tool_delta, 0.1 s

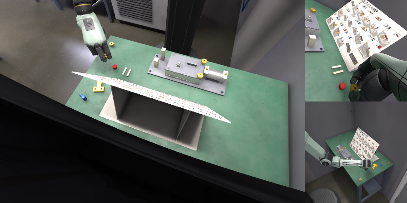R -216 505 455, 0 100 -3, 29 -3 -96, 14, tips 19 39 148, 30 72 149, 8 72 150, -13 52 67. Base. Camera 1405, -1 92 40, 100 1 0

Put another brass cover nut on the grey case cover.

R522510485500502483487t501518494i499493498m500491496r500499501
